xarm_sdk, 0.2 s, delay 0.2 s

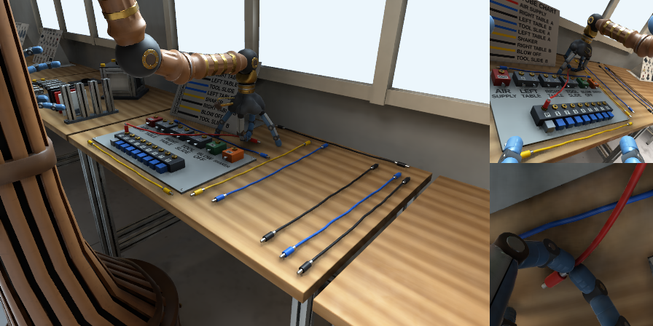R 615 -156 19, 0 0 -100, 90 43 0, 0, tips 0 -9 165, 121 0 174, 0 10 165, -123 0 174. L 123 297 244, 84 -55 1, -19 -26 95, 195, tips 0 110 179, 110 0 179, 0 -109 179, -109 0 179. Camera -220 -1006 505, 63 64 -44, 72 -70 0
right.set_servo_cartesian([614.8, -156.0, 19.5, -179.9, 0.1, 115.3])
right.set_gripper_position(0)
right.move_thumb(0.0, -9.0, 164.7)
right.move_index(121.4, 0.0, 174.3)
right.move_middle(0.2, 10.0, 165.0)
right.move_ring(-122.7, -0.2, 174.1)
left.set_servo_cartesian([123.3, 297.2, 244.1, 89.1, -18.8, 57.2])
left.set_gripper_position(850)
left.move_thumb(0.0, 109.8, 178.6)
left.move_index(110.1, 0.0, 178.6)
left.move_middle(0.0, -109.4, 179.4)
left.move_ring(-109.3, 0.0, 179.3)

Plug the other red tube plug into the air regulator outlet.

right.set_servo_cartesian([612.7, -153.2, 39.4, -179.8, 0.0, 115.3])
right.move_thumb(0.0, -3.3, 160.6)
right.move_index(121.0, 0.0, 174.6)
right.move_middle(0.2, 1.1, 159.0)
right.move_ring(-121.6, -0.2, 174.6)
left.set_servo_cartesian([123.3, 297.2, 244.0, 89.1, -18.8, 57.1])
left.move_thumb(0.0, 110.3, 178.7)
left.move_index(110.2, 0.0, 178.5)
left.move_middle(0.0, -109.8, 179.2)
left.move_ring(-109.9, 0.0, 179.5)
